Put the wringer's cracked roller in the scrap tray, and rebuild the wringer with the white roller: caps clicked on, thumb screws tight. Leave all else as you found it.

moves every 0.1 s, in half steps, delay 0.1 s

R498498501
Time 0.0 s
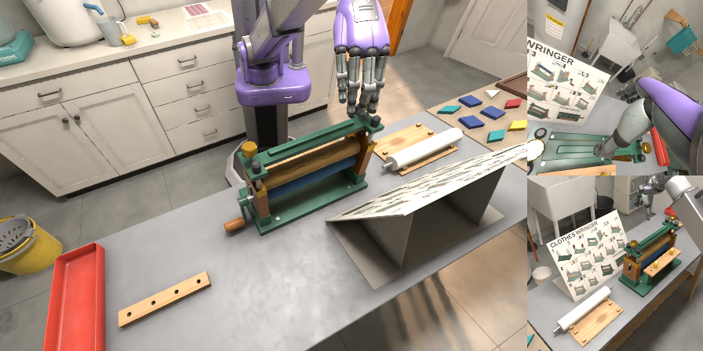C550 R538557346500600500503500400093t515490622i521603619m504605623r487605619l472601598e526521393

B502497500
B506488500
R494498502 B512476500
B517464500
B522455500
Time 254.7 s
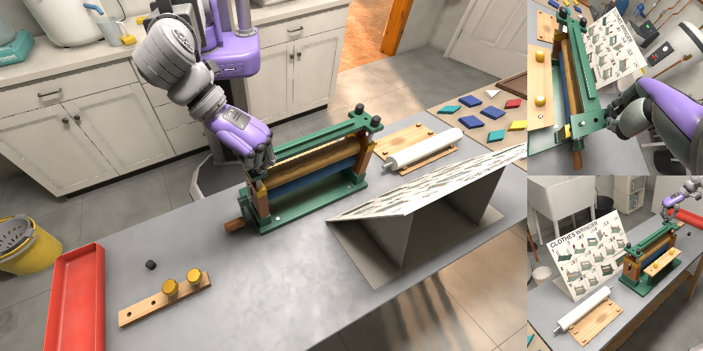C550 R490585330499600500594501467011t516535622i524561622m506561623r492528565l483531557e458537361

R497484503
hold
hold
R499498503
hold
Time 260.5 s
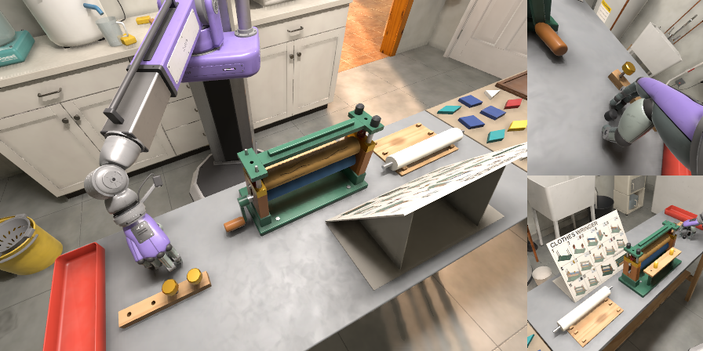C550 R431641308500600500564500423040t515520622i524575623m506575623r492531578l482532570e414585351

hold
R499496503t500499500i500501500m500501500
R499488503
R498476501
R498458501
R498440501
R499432503
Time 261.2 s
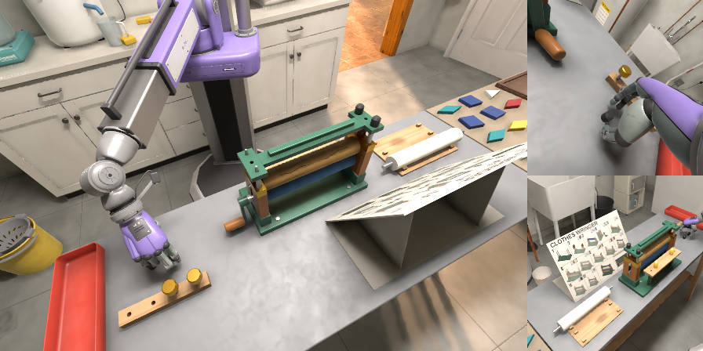C550 R431636308500600500564500423042t515519622i524576623m506576623r492531578l482532570e414581352

R502430506
R510428509500498500500
R516424513500496500500
R524412517500494500500
R531400520499490498500
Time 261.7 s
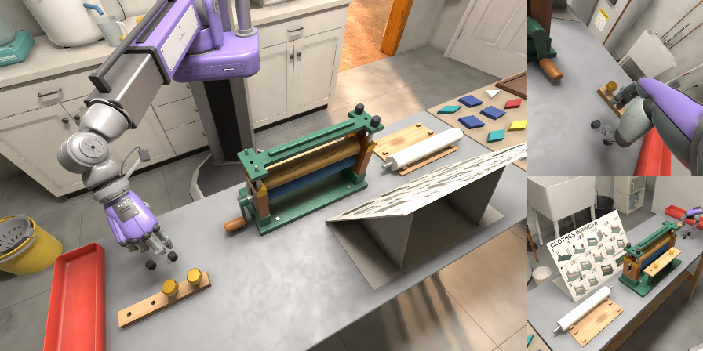C550 R433618310500600500565500424042t515519622i524576623m506576623r492531578l482532570e416566353

R535396523501490497500
R535394523502490499500
R534398521500490500500
R536400522500488500500
R542404525502488499500
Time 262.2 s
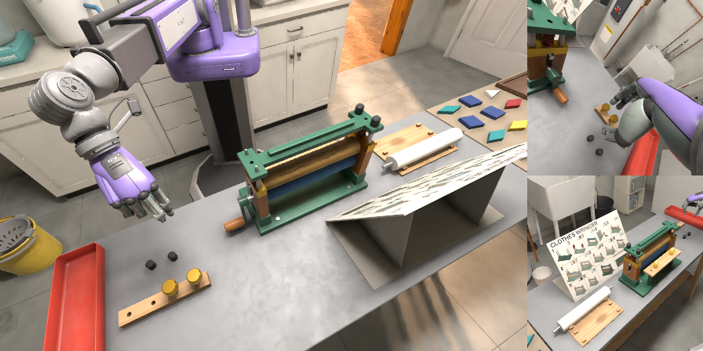C550 R442592315500600500571500430042t515519622i524576623m506576623r492531578l482532570e422544357

R549408528502488499500
R565428535499488498500
R579452545499490498500
R590476551502490499500
R595490553502490499500
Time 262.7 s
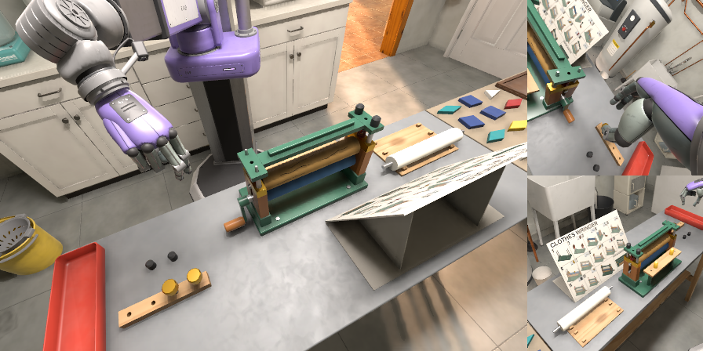C550 R457572323500600499578500437042t515519622i524576623m506576623r492531578l482532570e433528362

R595500553499490498500
R594502554499490498500
R594500554501490497500
R595496553502490499500
R595496552500490500500
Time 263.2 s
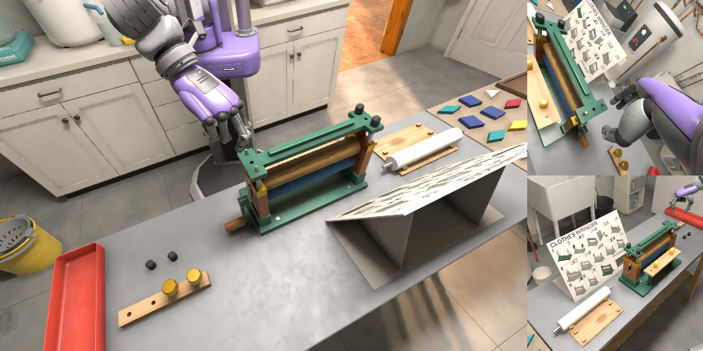C550 R481572337500600500583500444042t515519622i524576623m506576623r492531578l482532570e452527373

R596496549499490498500
R596496549501490497500
R597496551501490497500
R595498553499490498500
R594500556499490498500
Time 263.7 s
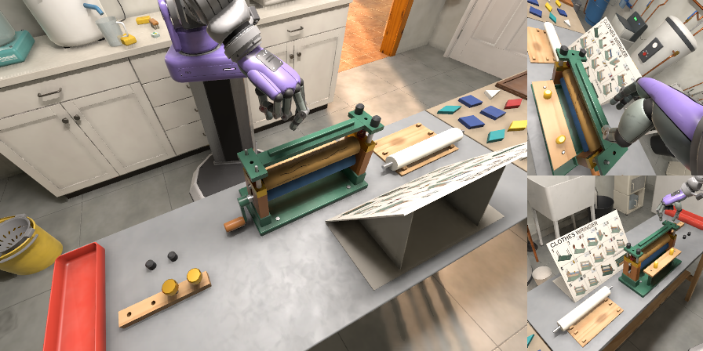C550 R507571349500600500588500452042t515519622i524576623m506576623r492531578l482532570e472527383

R592498555501492497500
R594496554501492497500
R594494554499490498500
R594496554500490500500
R591498553502490499500
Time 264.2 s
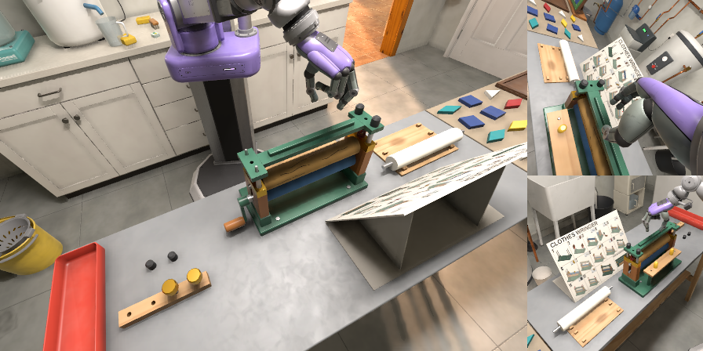C550 R532571364500600500591500459042t515519622i524576623m506576623r492531578l482532570e491527392

R584500547501492497500
R563512536499494498500
R542528525499496498500
R520542512
R506546504
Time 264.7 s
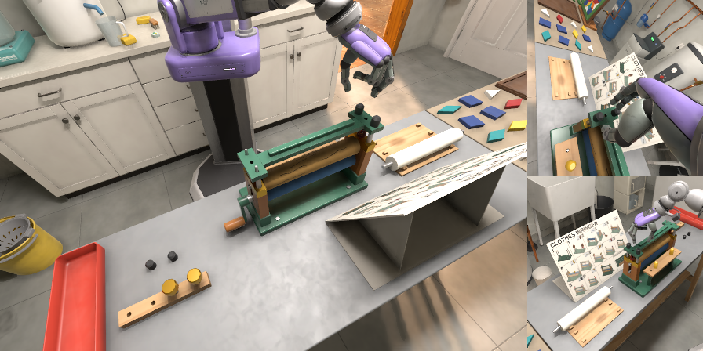C550 R551574374500600500594500465042t515519622i524576623m506576623r492531578l482532570e507529399

R498534501
R496524501
R496516501
R499514503
R499512503
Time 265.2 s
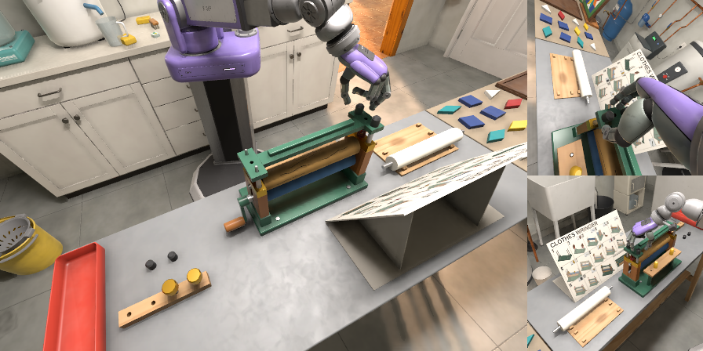C550 R552583375500600500594500465042t515519622i524576623m506576623r492531578l482532570e507537400

R498510501500498500500
hold
hold
hold
Rt500503500i500497500m500496500
Rt500505500i500496500m500495500
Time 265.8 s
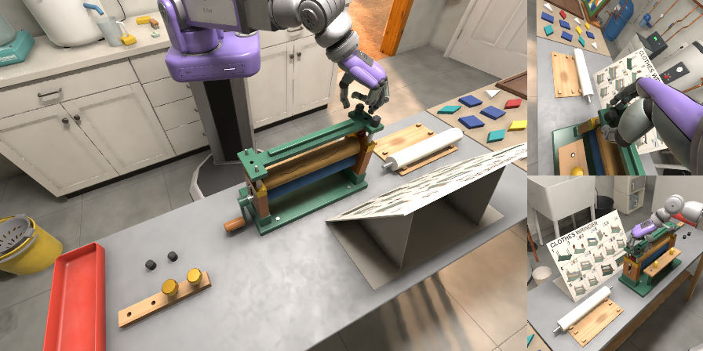C550 R552585375500600500594500466042t515519622i524576623m506576623r492531578l482532570e507538399

Rm500495500
Rt500504500i500496500m500495500
Rt500503500m500495500
Rt500503500i500497500m500495500
Rt500503500i500497500m500495500
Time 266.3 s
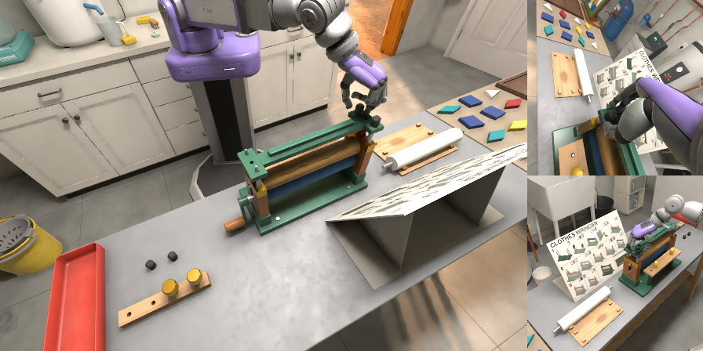C550 R552585375500600500594500466028t515525622i524570623m506568623r492531578l482532570e508538400

Rt500503500i500497500m500495500
Rt500504500i500497500m500495500
Rt500504500i500497500m500494500
Rt500504500i500497500m500500499
Rt499504500i500496500
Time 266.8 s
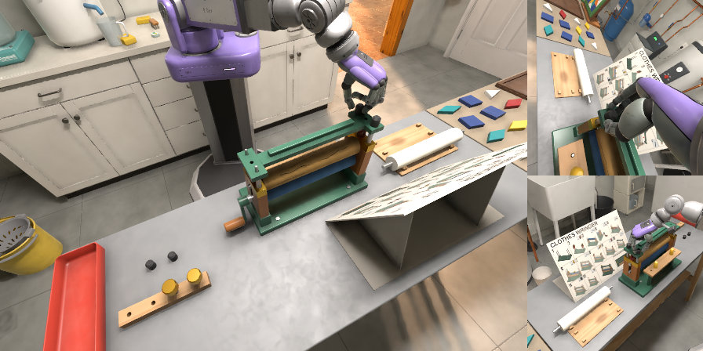C550 R552585375500600500594500466018t516531622i524565623m506562624r492531578l482532570e508538399

Rt499504500
Rt500504500i500496499
Rt500502499i499499499m500498499
Rt501510496i499495499m500494498r500499497l501500498
Rt502517492i498491498m500490496r500499496l501499496
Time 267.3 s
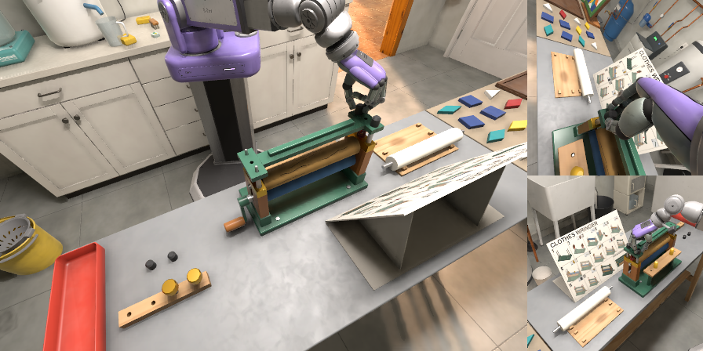C550 R552585375500600500594500466014t515534622i524563623m506563622r492531578l482532570e507538400

Rt502519492i498490498m500490496r500499496l502499496
Ri498490497r500499496l502499496
Rm499490496r500499496l501499496
R499494503r500499496l501499496
Rr500499496l501499496
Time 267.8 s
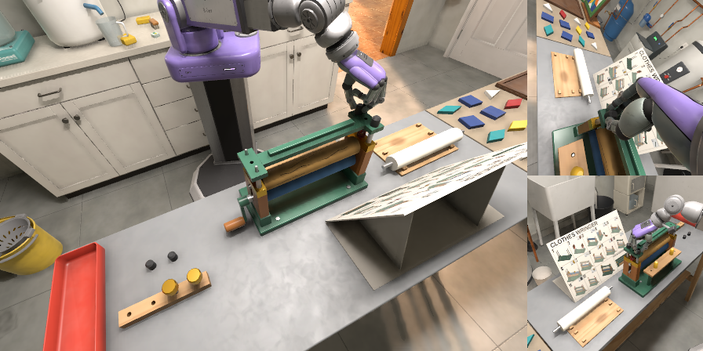C550 R552585375500600500594500466011t515535621i523561622m506562622r492530572l483531563e507538400

R498492501i499491498r500499496l501500497
R498490501r500499496l500500498
R498488501t502519492r500499496l500500498
R499486503i498490497m500490496r500500496l500501498
R499484503
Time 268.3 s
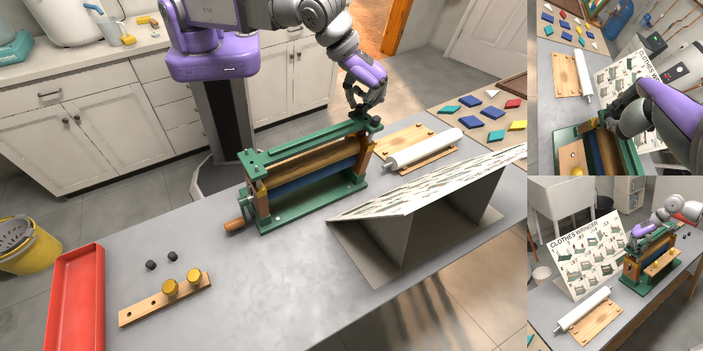C550 R552584375500600500594500466011t515535621i524561623m506562622r492528567l483530558e508538400

hold
Rt502520492i498490497m500490496r500500497
hold
hold
R498492501
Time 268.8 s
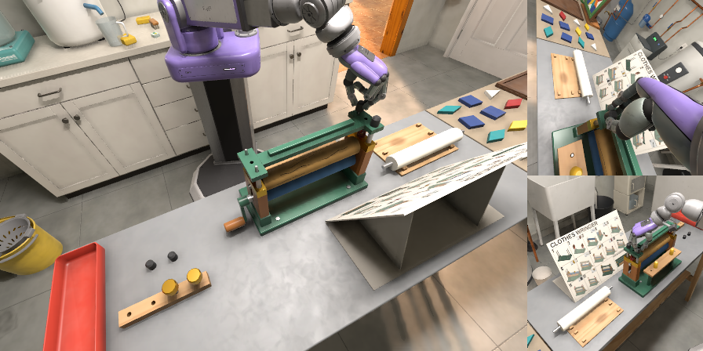C550 R552583375500600500594500466011t515535621i524561622m506562622r492528564l483531557e508536400

R498486501
R498482501
R496480501
R496468500
R490460495
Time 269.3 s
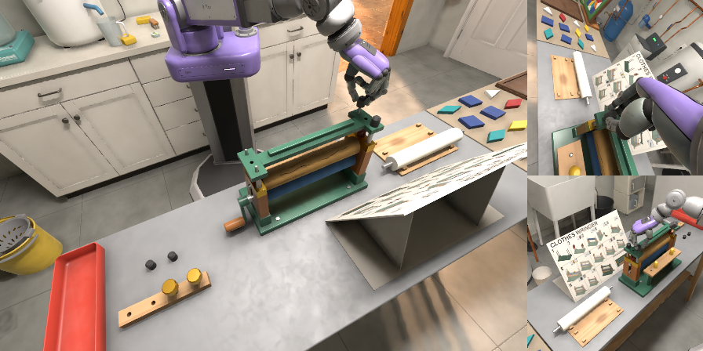C550 R552579375500600500594500466011t515535621i524561622m506562622r492528564l483531557e508534400

R464464484500504500500
R433476470500508500500
R411486457500510500500
R401494448500510500500
R399500444500510500500
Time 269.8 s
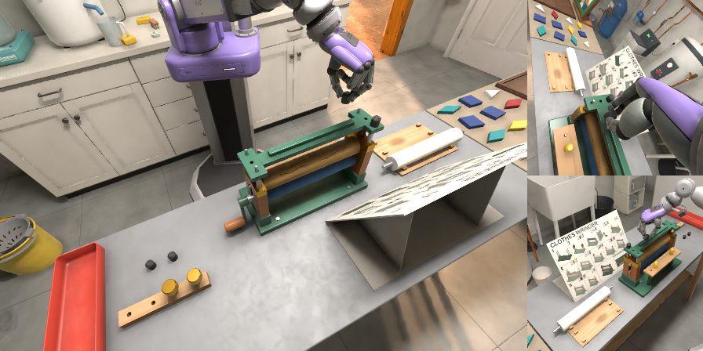C550 R538573368500600500592500461011t515535621i524561622m506562622r492528564l483531557e498528396

R398504447500510500500
R399504449501510502500
R400500451501512502500
R401498448499512503500
R405498447498510501500
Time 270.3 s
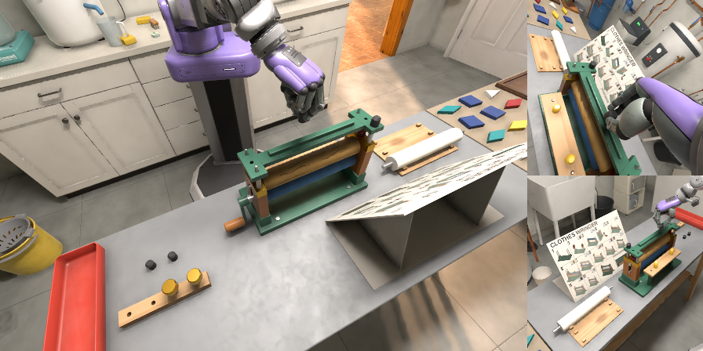C550 R512573354501600500588500452011t515535621i524561622m506562622r492528564l483531557e478529387

R406498446498510501500
R405498447501512502500
R402496445501512502500
R404494445500510500500
R402496445498510501500
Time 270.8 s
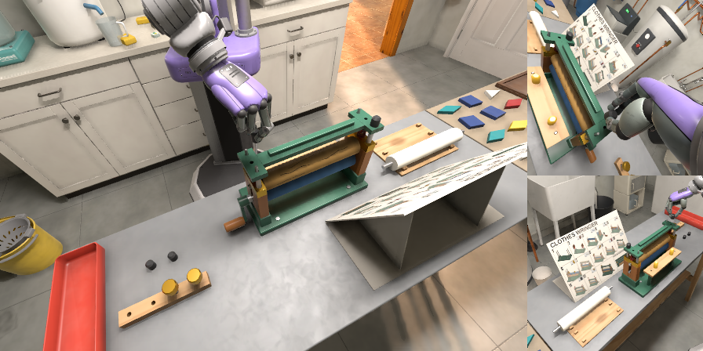C550 R486573338501600500582499443011t515535621i524561622m506562622r492528564l483531557e455528375

R398498445499512503500
R398508447499512503500
R403520447498512501500
R416544453500514500500
R427566461501514502500
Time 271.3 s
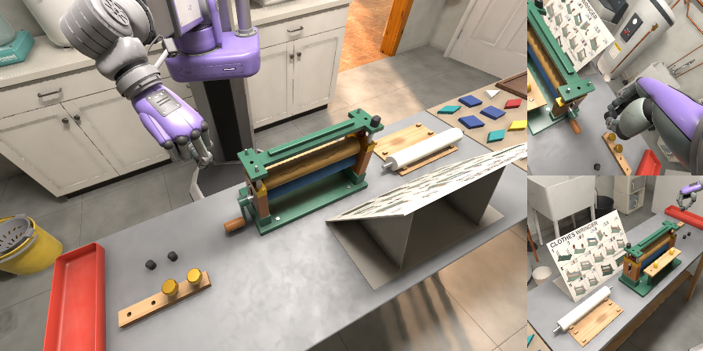C550 R463576325501600500577499436011t515535621i524561622m506562622r492528564l483531557e440530366

R440586472499514503500
R447592480498514501500
R455596483498514501500
R459596482498514501500
R466596483499512503500
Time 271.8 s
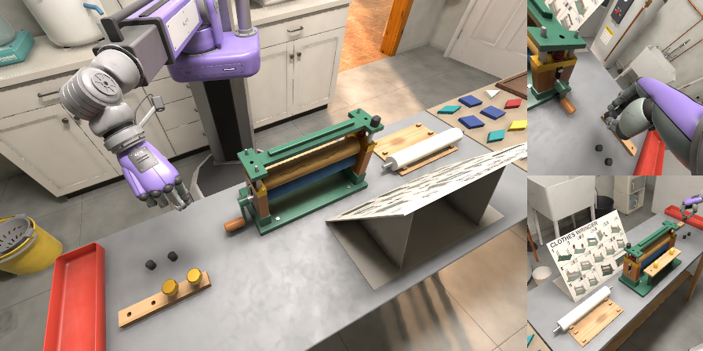C550 R449599318501600500568500427011t515536621i524561622m506562622r492528564l483531557e428547361

R473594485501508502500
R480588488500504500500
R488582492498502501500
R492578497
R493576498
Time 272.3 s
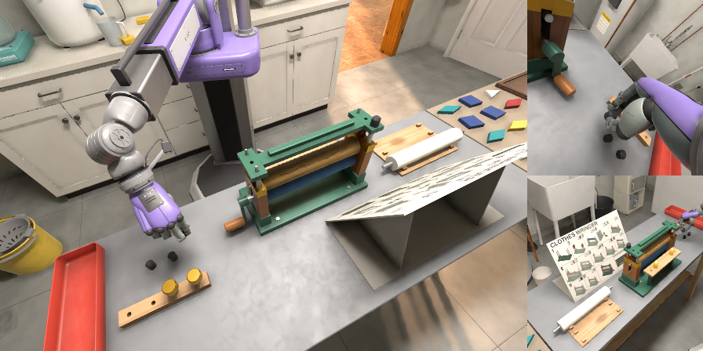C550 R443622314500600500564500423011t515536621i524561622m506562622r492528564l483531557e424567358

R497568499
R502558499
R504540499
R502526499
R501516502
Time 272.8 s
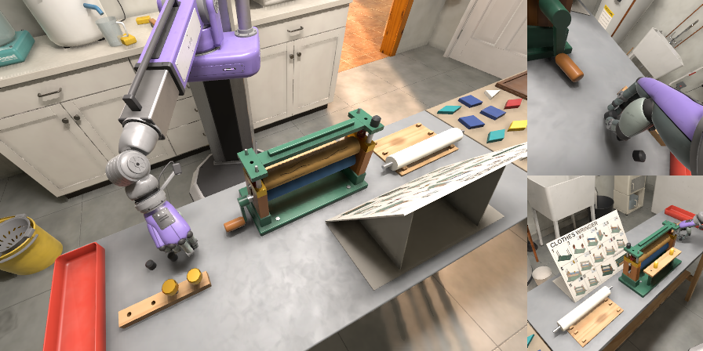C550 R443638314500600500564500423011t515536621i524561622m506562622r492528564l483531557e424581357

R501510502
R500508500
R499506503
R499504503
hold
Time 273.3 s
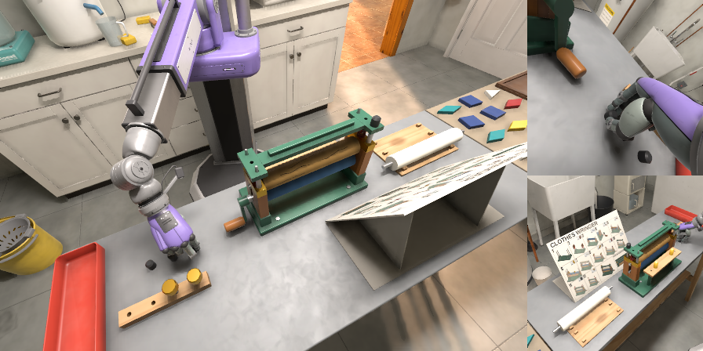C550 R444640314500600500564500423011t515536621i524561622m506562622r492528564l483531557e425584357

hold
Rt501510497i499495499m500494498r500500499
Rt500501500i500501500m500501500r500500499
Rt500499500r499500500
Rr499500500
Rt500499500i500501500m500501500r500500499
Rr500500499
Rt500495500i500505500m500505500r500500501l500500501
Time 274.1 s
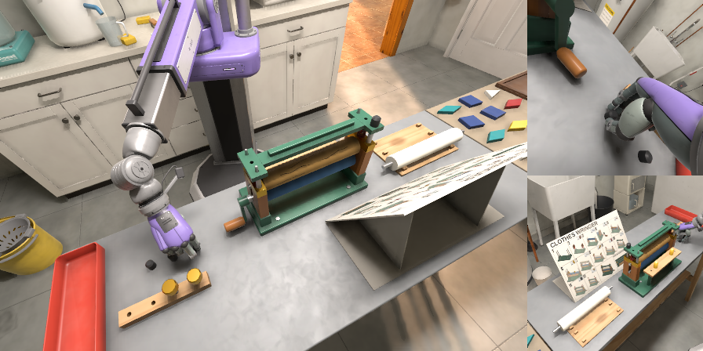C550 R444641314500600500564500423015t515533622i524563623m506564623r492528565l483531557e425584357

Rt500489500i500509500m500510500r500501505l500500502
Rt500487500i500512500m500511500r500501506l500500509
Rt500491500i500508500m500506500l500500506
Rt500496500i500503500r499502507l499501508
Rr499502506
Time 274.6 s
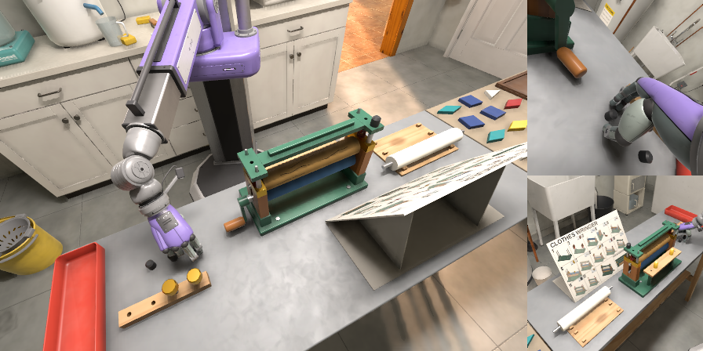C550 R444641314500600500564500423039t515521622i524575623m506575623r492529571l483531563e425585357

Rr499501503l500502504
Rr500501502l500501502
Rl500501502
Rr500500501
hold
R498492501t501499500i500501500m501501500
R500482500
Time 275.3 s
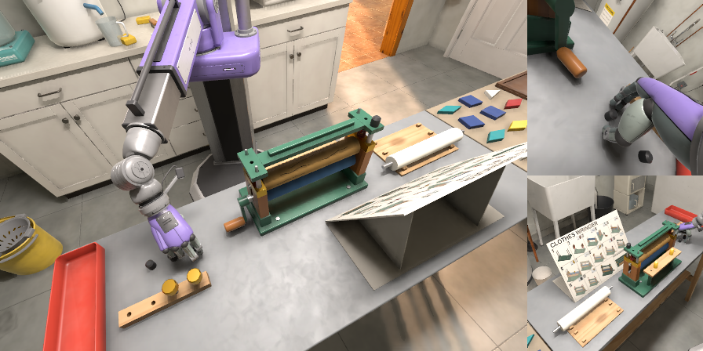C550 R444641314500600500564500423040t515520622i524575623m506575623r491531578l482533569e425585357

R500466500m500501500
R500446500
R501434502
R504430505
R507428508
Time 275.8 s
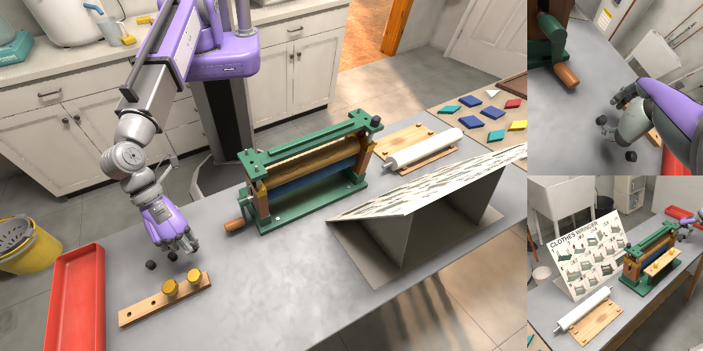C550 R444627314500600500564500423042t515519622i524576623m506576623r491531578l482533569e425573358

R510420509500496500500
R516408515500494500500
R527398520500492500500
R535394523501490497500
R535390523501488497500
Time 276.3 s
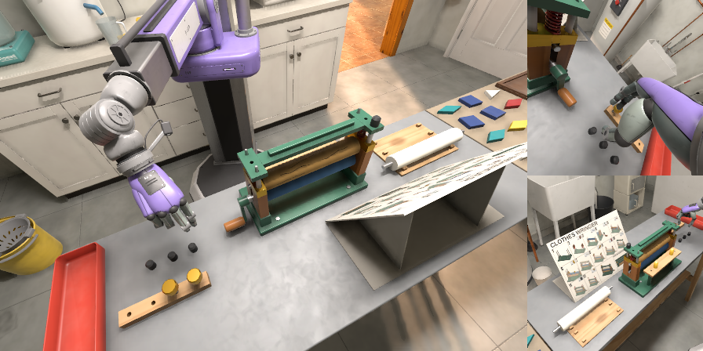C550 R449606317499600499568500426042t515519622i524576623m506576623r491531578l482533569e428558360

R533392524500488500500
R533388524500488500500
R540394525502488499500
R552400529502488499500
R569422534500488500500
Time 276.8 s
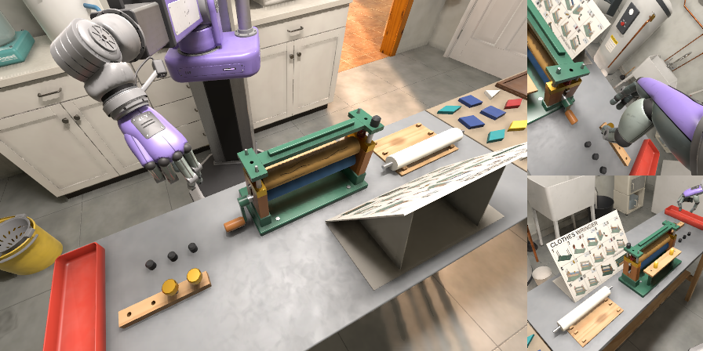C550 R459579323500600500575500434042t515519622i524576623m506576623r491531578l482533569e434535363

R586454540499488498500
R597480542501488497500
R607494545501488497500
R611498543502488499500
R608500542500488500500
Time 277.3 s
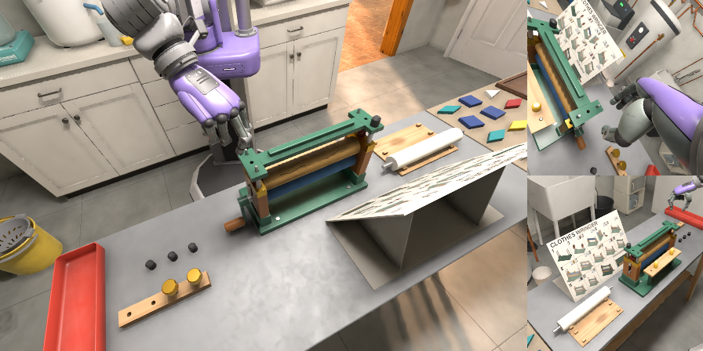C550 R483570333500600500581500442042t515519622i524576623m506576623r491531578l482533569e451526370

R607500540499488498500
R607502538499490498500
R607502540501490497500
R607500545501488497500
R603496546499488498500
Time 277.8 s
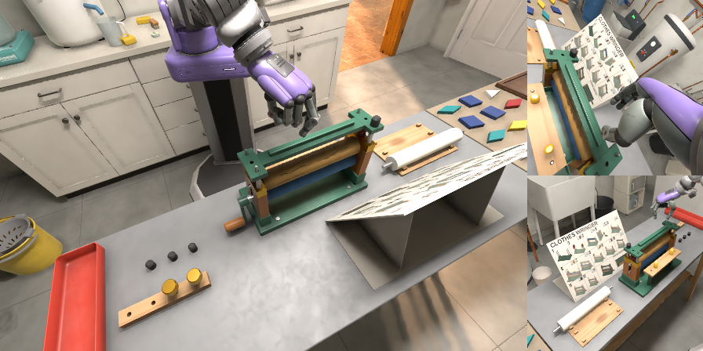C550 R511571344499600500587501450042t515519622i524576623m506576623r491531578l482533569e474526377

R603494544499488498500
R604494544499488498500
R608496542501490497500
R608500542501490497500
R603504540499490498500
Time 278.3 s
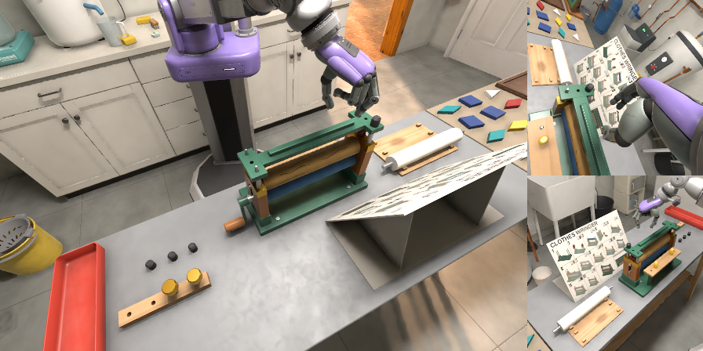C550 R539570355500600500591500459042t515519622i524576623m506576623r491531578l482533569e496526383

R589512537499490498500
R570522531499492498500
R542534520501494497500
R518544508
R503542501
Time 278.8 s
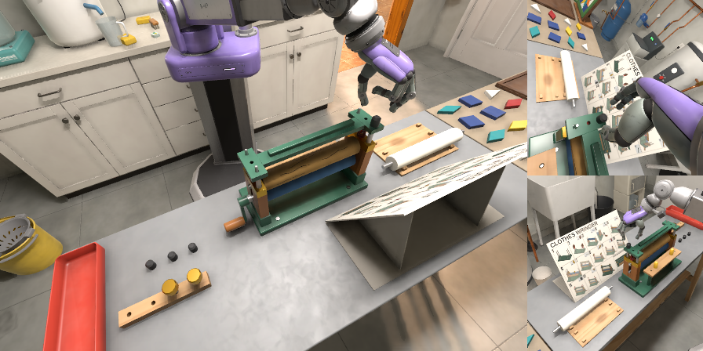C550 R557576362500600500594500466042t515519622i524576623m506576623r491531578l482533569e513529387

R497530499
R497520499
R498514501
R499512503
R499510503
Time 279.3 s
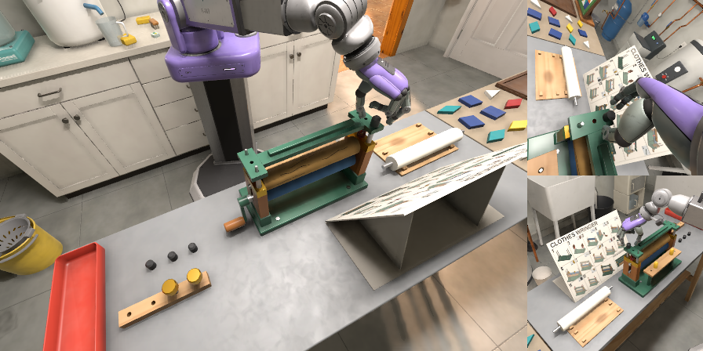C550 R558584362500600500594500466042t515519622i524576623m506576623r491531578l482533569e514536387

R498506501
R498502501
hold
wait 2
Rt500503500i500497500m500496500l501500501
Rt500505500i500496500m500495500
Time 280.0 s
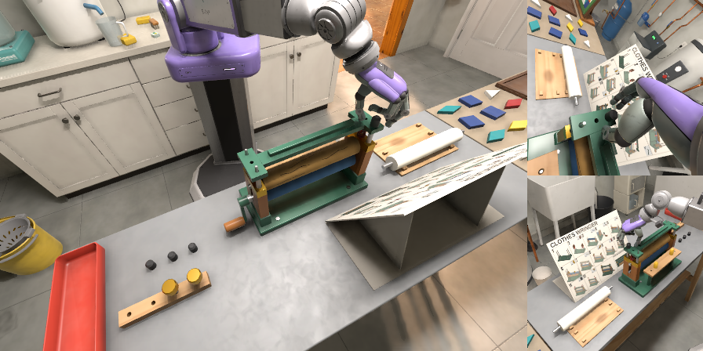C550 R558585362501600500594500466042t515519622i524576623m506576623r491531578l482533570e514538387

Ri500496500m500495500l500500501
Rt500504500i500496500m500495500l500500501
Rt500504500i500497500m500495500
Ri500497500m500495500
Rt499504500i500497500m500495500
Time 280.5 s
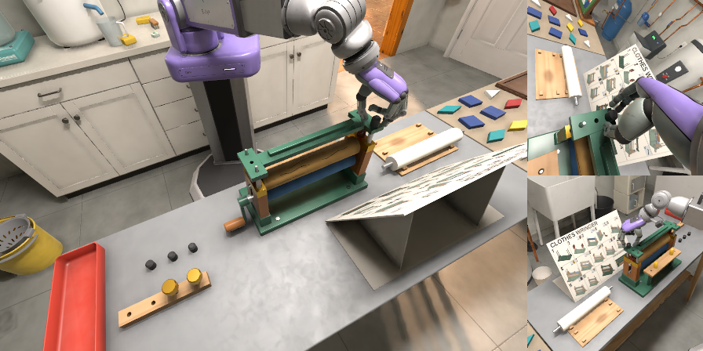C550 R558585362501600500594500466028t516525622i524570623m506568623r491531578l482532570e514538387

Rt499504500i500497500m500495500
Rt500504500i500496500m500495500
Rt500504500i500496500m500497500
Rt500504500i500496500m500500499
Rt500504500i500496500
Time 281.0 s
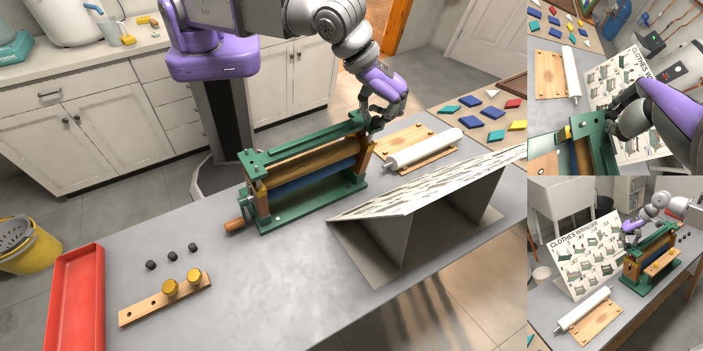C550 R558585362501600500594500466017t515531622i524564623m506563624r491531578l482532570e514538387

Rt500504500i500496499
Rt500499500i500496499
Rt500504499i499499500m500498500
Rt501512495i499496499m500494498r500499496l501499498
Rt502519492i498493498m500491496l502499496
Rt502518493i499492498r500499496
Ri499492498m500491496r500499496l502500496
R498496501i499491498r500499496l501499496
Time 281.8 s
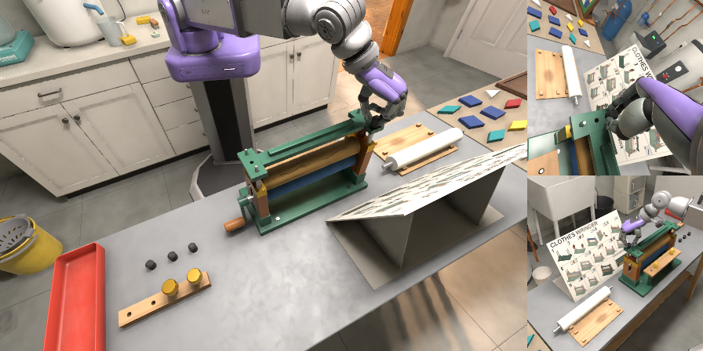C550 R558585362500600500594500466012t515535621i524561622m506563622r491530575l483531567e514538387

R498494501t502518493r500499496l501499496
R498492501r500499496l501499496
R498492501t502519492m499491496r500499496l501500497
R498490501m499490496r500499496l501500497
R498488501r500499496
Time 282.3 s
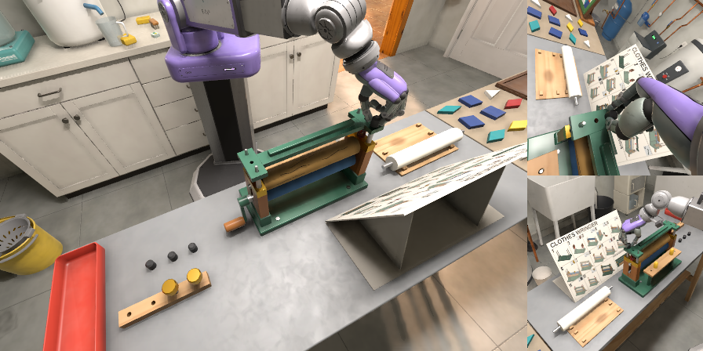C550 R558585362500600500594500466011t516535622i524560622m506562622r492529570l484530560e514538387

R498486501
R498484501r500500497l500501499
R496484501
hold
Rr500501497
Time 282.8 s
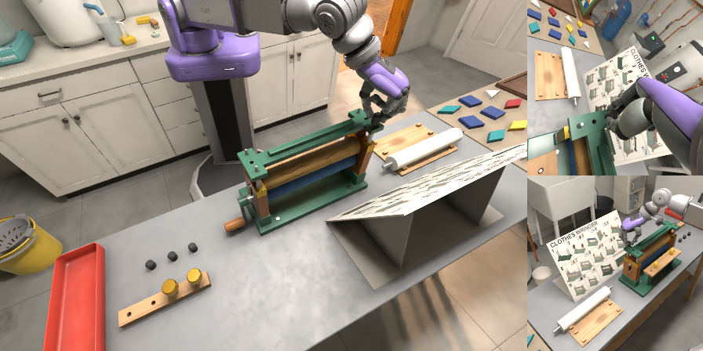C550 R558583362501600500594499466011t516535621i524560622m506562622r492528566l483531557e514536387

hold
hold
R499492503
R499486503
R498480501
R496476501
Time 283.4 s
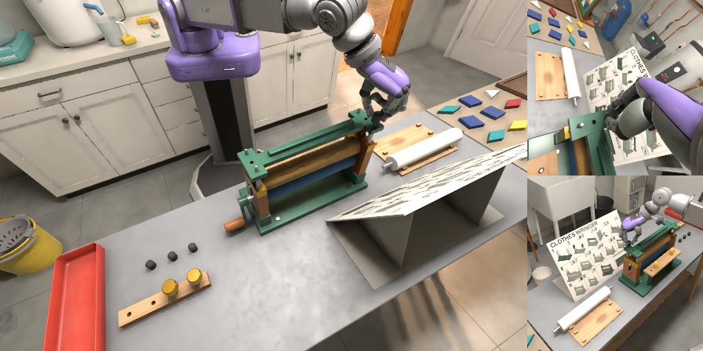C550 R558582362501600500594499466011t516535621i524559622m506562622r492529564l483531557e514535387

R494468502
R490462502
R468466489500504500500
R441476475500506500500
R414486465500508500500
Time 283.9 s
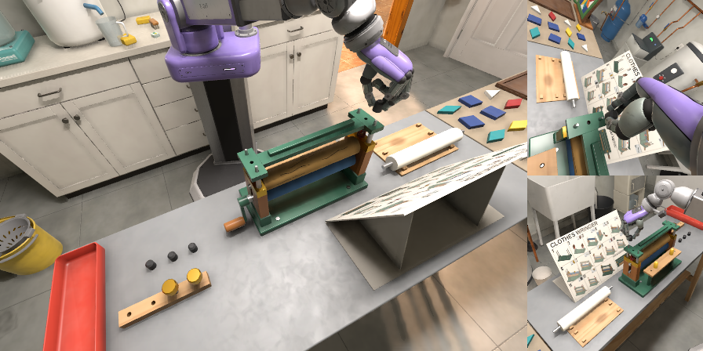C550 R555574362500600500594500465011t516535621i524559622m506562622r492529564l483531557e512529387

R398494462501510502500
R393498462501510502500
R393498462498510501500
R393498462498510501500t501519492
R391500462501512502500
